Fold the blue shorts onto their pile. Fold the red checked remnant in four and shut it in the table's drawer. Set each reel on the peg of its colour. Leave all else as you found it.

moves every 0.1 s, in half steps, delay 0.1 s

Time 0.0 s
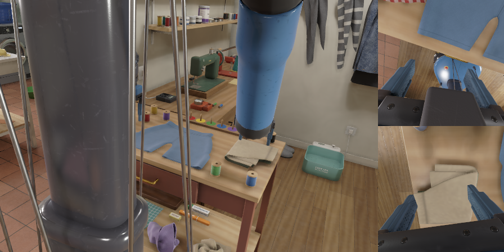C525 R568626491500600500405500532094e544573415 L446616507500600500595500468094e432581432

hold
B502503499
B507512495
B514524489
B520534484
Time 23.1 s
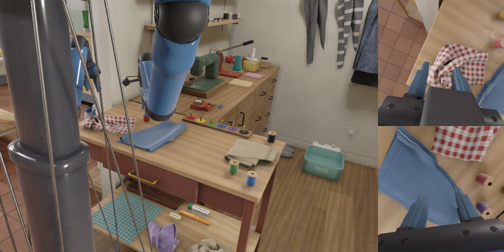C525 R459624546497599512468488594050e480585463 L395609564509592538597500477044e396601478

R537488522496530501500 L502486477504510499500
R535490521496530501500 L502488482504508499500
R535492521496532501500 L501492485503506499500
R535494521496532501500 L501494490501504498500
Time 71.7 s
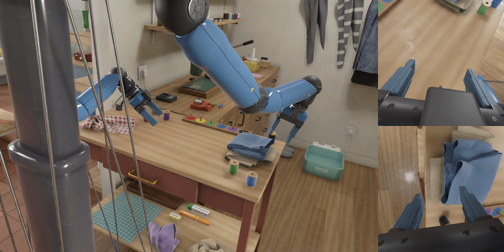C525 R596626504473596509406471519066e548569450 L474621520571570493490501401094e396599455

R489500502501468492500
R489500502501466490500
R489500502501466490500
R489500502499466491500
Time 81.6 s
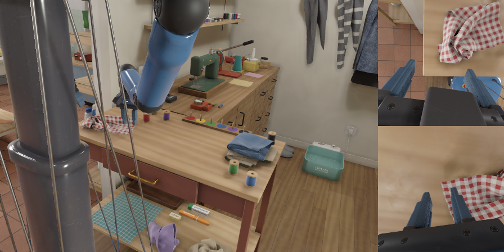C525 R439638540501600505402500517036e471579462 L378620548525591533581499441094e396599464

R471528515493496502500
R479526512495498502500
R487524506 L498500499
R493522502
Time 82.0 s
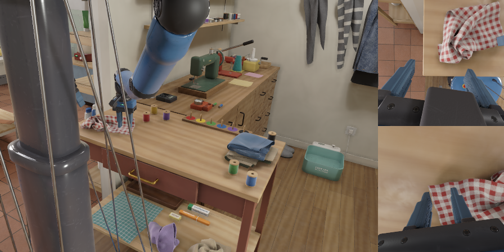C525 R433646543500600501401500515036e466569472 L378620548524591533581499442094e396599463

R497520501
R500518500
R500514500
R500512500
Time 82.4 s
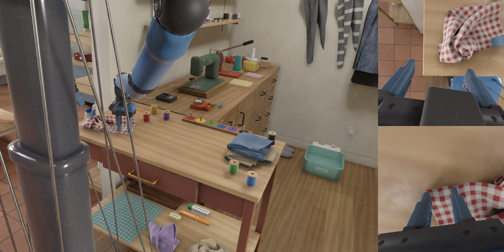C525 R433649543500600501401500515036e465567473 L378620548524591533581499442094e396599463

R500510500
R500506500
R500504500
hold
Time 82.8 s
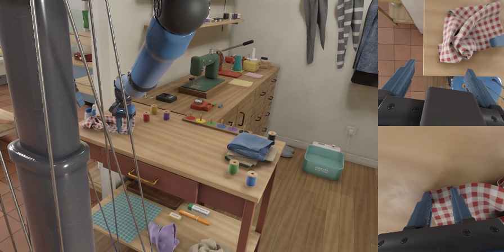C525 R433651543500600501401500515036e464565474 L378620548524591533581499442094e396599463

hold
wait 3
L503500499
R500502500
hold
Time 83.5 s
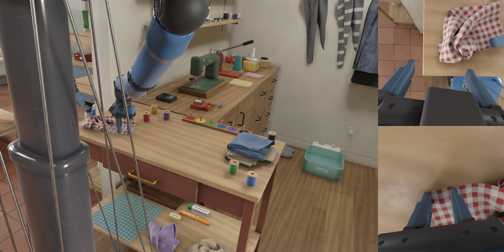C525 R433651543500600501401500515036e464565474 L378620548524591533581499442094e397599463

hold
R501502498498500499497
hold
R500502500
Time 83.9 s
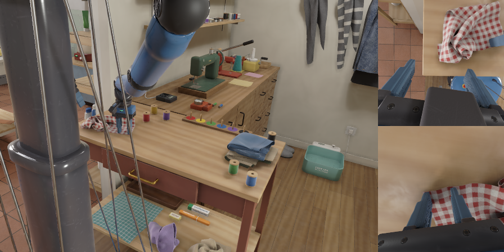C525 R433651543500600500401500515036e464564475 L378620548524591533581499442094e397599463

hold
R501502498500500500497
hold
R500502500500500500497
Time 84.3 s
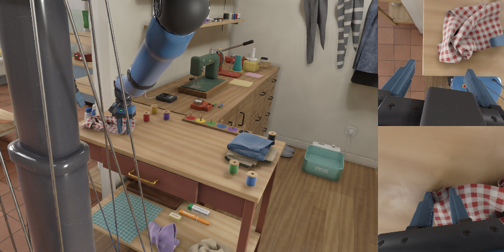C525 R433651543500600500401500515031e464564475 L378620548524591533581499442094e397599463

hold
R501502498500500500497
hold
R500502500500500500497
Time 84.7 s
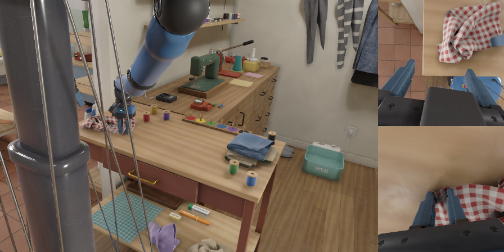C525 R433651543500600500401500515025e464564475 L378620548524591533581499442094e397599463

hold
R501502498500500500497
hold
R500502500500500500497
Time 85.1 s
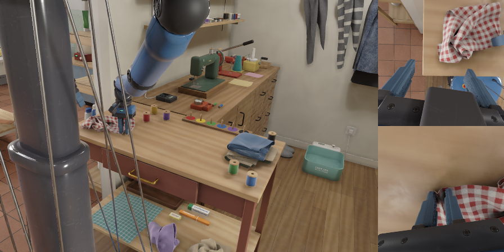C525 R433651543500600500401500515019e464564475 L378620548524591533581499442094e397599463

hold
R500502500500500500497
hold
R503502499500500500497
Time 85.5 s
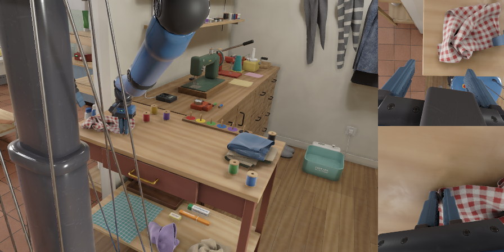C525 R433651543500600500401500515013e464564475 L378620548524591533581499442094e397599463

hold
R500502500500500500497
R500502500
R500502500500500500497
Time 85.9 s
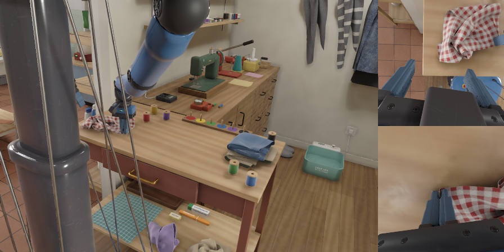C525 R433651543500600500401500515005e464564475 L378620548524591533581499442094e397599463

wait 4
R500502500500500500507
hold
hold
hold
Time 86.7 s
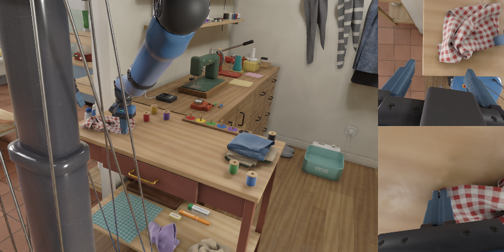C525 R433651543500600500401500515002e464564475 L378620548524591533581499442094e397599463

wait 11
R500502500500500500490
hold
R500500500
hold
hold
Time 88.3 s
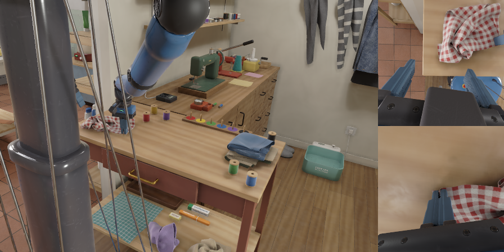C525 R433651543500600500401500515002e464564475 L378620548524591533581499442094e397599463

hold
hold
R506490496502500501500
R513478492
R522468487504502499500
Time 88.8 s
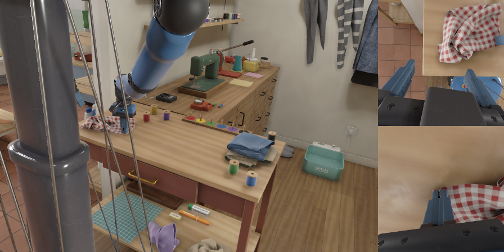C525 R434650543500600501401500515002e465566473 L378620548524591533581499442094e397599463

R527462484504504499500
R529462483505504498500
R531464484505504498500
R537470479505504498500
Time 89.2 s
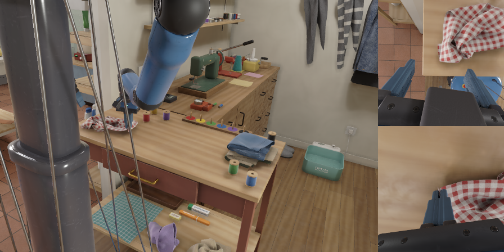C525 R439642539500600505402499518002e470577464 L378620548524591533581499442094e397599463

R544474477505504498500
R550476473505506498500
R556474469505506498500
R563476467507506498500
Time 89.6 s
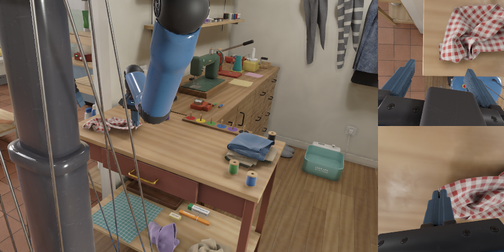C525 R449636534502600509402500521002e476585455 L378620548524591533581499442094e397599463

R565478466507506498500
R568478465505506498500
R567478467505506498500
R563480467505506498500
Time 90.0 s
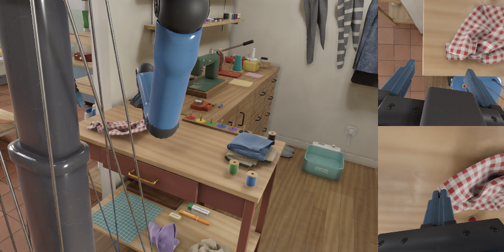C525 R464631526503599514403499525002e483591445 L378620548524591533581499442094e397599463

R560482468505506498500
R554486473505504498500
R547488476505504498500
R536490481
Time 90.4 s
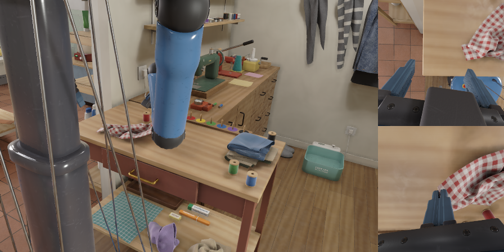C525 R476627520505598519404499529002e488595436 L378620548524591533581499442094e397599463

R524492485503502499500
R513496492
hold
hold
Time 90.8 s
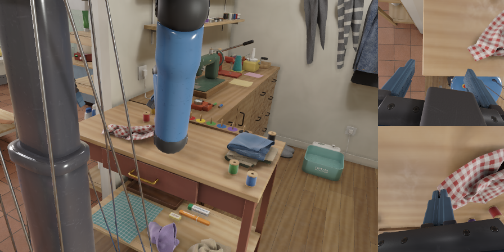C525 R481626517506598520405499530002e490596431 L378620548524591533581499442094e397599463

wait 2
R500498500 L500498500
R500490500e499492502 L500490500e500492500
R500476500e500478500 L500478500e501478498
R500464500e500464500 L500464500e501464498
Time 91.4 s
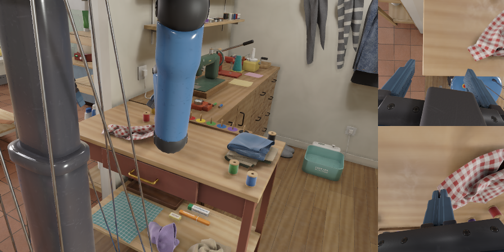C525 R481625517506598520405499530002e490596432 L378619548524591533581499442094e397598463

R500452500e499458502 L500452500e499458502
R500446500e499458504 L500446500e499458504
R500454500e499458502 L501452498e499460502
R501462498e500460500 L500460500e501460498
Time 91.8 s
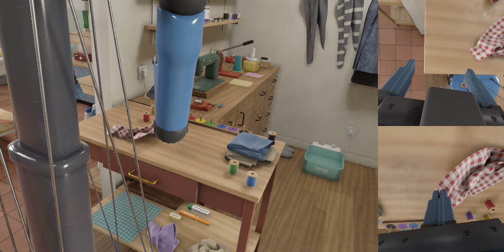C525 R481615517506598520405499530002e490587432 L378609548524591533581499442094e396590464

R501462498e500460500 L500462500e501460498
R500458500e500460500 L500460500e500460500
R500460500e500460500 L500460500e501460498
R498460499e500460500 L500460500e501460498
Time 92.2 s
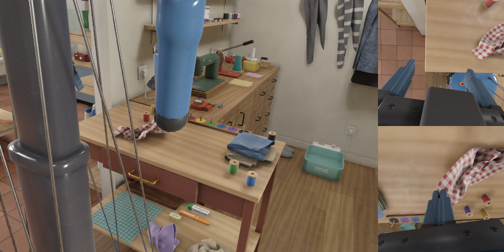C525 R481606517506598520405499530002e490578432 L378600548524591533581499442094e396581464

R499466497e501460498 L500464500e501460496
R500476500e499464496 L500476500e503464492
hold
hold
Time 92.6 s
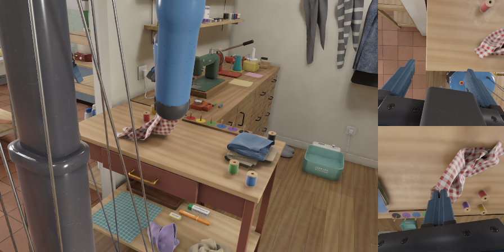C525 R481599517506598520405499530002e490570432 L378593548524591533581499442094e396572463

hold
L500498500
R500498500
hold
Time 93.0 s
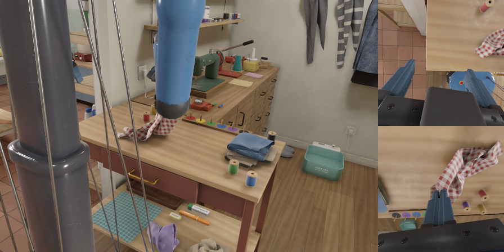C525 R481599517506598520405499530002e490569432 L378593548524591533581499442094e397572463

hold
R502488501505500498500 L505504498503506497500
R502478501508502496500 L514512496505512493500
R502470501512502496500 L520520492506516489500
R504464501515500495500 L522522491508520488500
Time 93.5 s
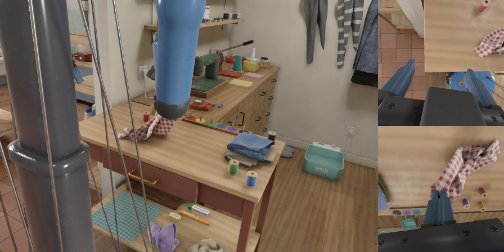C525 R481596518507597524405500531002e490570430 L380595547529590533577498437094e397572461

R504458501517500493500 L525526490509524486500
R506454502520500492500 L530530487510526484500
R505450504522500493500 L532532488510528482500
R505448504524500494500 L534532487510530482500
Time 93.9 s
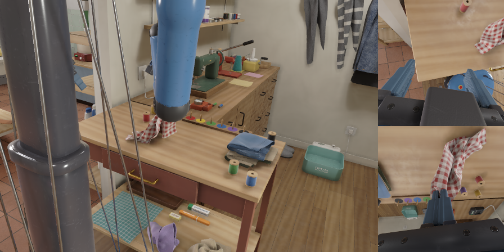C525 R482587518512593536405500530002e490570428 L386600545543584532566495425094e399572459

R505446504524500494500 L534534487510532482500
R505444504522500491500 L535536485510530482500
R505444504522500491500 L533534484511530481500
R506446502522502493500 L531532485510530482500
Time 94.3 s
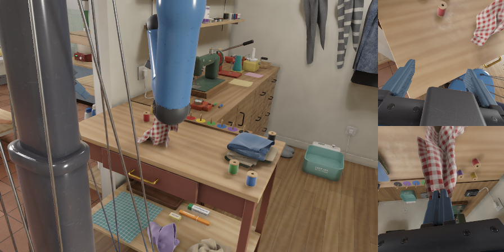C525 R483574519517583553405500530002e490571424 L394609542563573526543494410094e399572459

R506450502522502493500 L528528487510528484500
R505454504519500494500 L526528486510526484500
R503458503517500493500 L524526487509522486500
R504464501515500495500 L521520488508518490500
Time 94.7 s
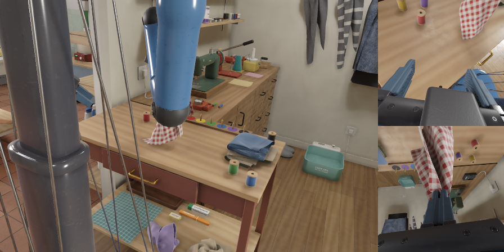C525 R484564519521574564405500531002e490571422 L400615539575564517525497403094e397572461

R502472501512500496500 L515514493505514491500
R502480501510500497500 L510510495503510492500
L506506496501506496500
R500496500
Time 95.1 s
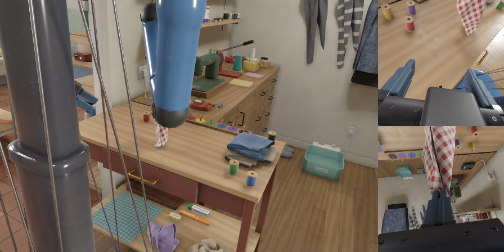C525 R485558520523567571405501531002e490571421 L403619537581557511513500401094e396572463

hold
hold
hold
hold
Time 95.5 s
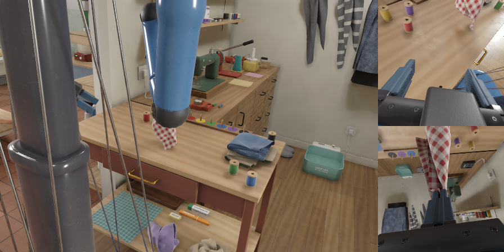C525 R485558520523567571405501531002e490571421 L404619537581557510513500401094e396572463

hold
hold
L500500500
hold
